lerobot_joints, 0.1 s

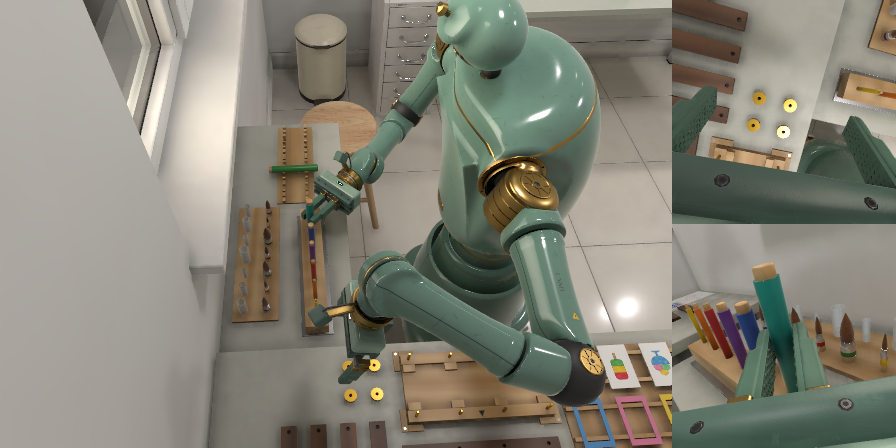R joints 28 20 -55 116 -18 -25 -129, 489 66 840, 71 71 0, 71 -71 0, 16. L joints 121 91 -86 120 -126 113 -8, 445 443 982, 31 0 -95, 1 -100 0, 110. Torso joints 203. Base. Camera 483 788 1809, -4 -58 -81, -100 7 0
{"right_j1.pos": 27.7, "right_j2.pos": 20.0, "right_j3.pos": -55.3, "right_j4.pos": 115.7, "right_j5.pos": -18.0, "right_j6.pos": -25.5, "right_j7.pos": -128.6, "right_grip.pos": 15, "left_j1.pos": 120.8, "left_j2.pos": 91.4, "left_j3.pos": -85.7, "left_j4.pos": 119.9, "left_j5.pos": -125.7, "left_j6.pos": 112.8, "left_j7.pos": -8.1, "left_grip.pos": 100, "t1.pos": 202.6, "forward.pos": 0.0, "left.pos": 0.0, "turn_left.pos": 0.0}

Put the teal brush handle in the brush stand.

{"right_j1.pos": 26.9, "right_j2.pos": 19.7, "right_j3.pos": -54.9, "right_j4.pos": 114.6, "right_j5.pos": -19.4, "right_j6.pos": -23.9, "right_j7.pos": -128.6, "right_grip.pos": 0, "left_j1.pos": 120.8, "left_j2.pos": 91.4, "left_j3.pos": -85.7, "left_j4.pos": 119.9, "left_j5.pos": -125.7, "left_j6.pos": 112.8, "left_j7.pos": -8.1, "left_grip.pos": 100, "t1.pos": 202.6, "forward.pos": 0.0, "left.pos": 0.1, "turn_left.pos": 0.0}
